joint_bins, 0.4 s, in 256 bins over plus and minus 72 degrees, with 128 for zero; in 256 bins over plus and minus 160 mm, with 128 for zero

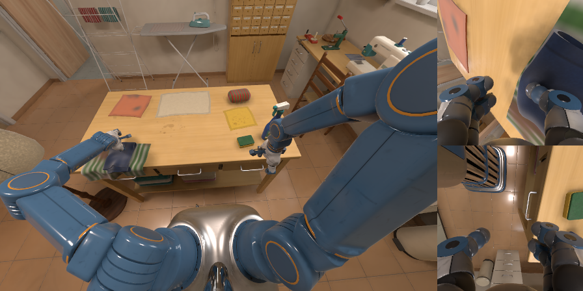R joints -20 17 -30 136 -25 28 13, 328 -231 1052, 0 0 -100, 100 0 0, 56, tips 0 -40 116, 15 39 118, -15 39 118. L joints 64 68 49 74 64 -28 -123, 599 543 916, 60 27 -75, -69 -30 -66, 44, tips 0 34 116, 15 -33 118, -15 -32 117. Torso joints 290. Camera 51 -5 1613, 56 -4 -83, -7 -100 0

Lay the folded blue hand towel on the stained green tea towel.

128 128 128 128 128 128 128 125 128 128 128 128 128 128 128 128 128 128 128 128 128 128 128 128 100 128 128 128 128 128 128 128 128 128 128
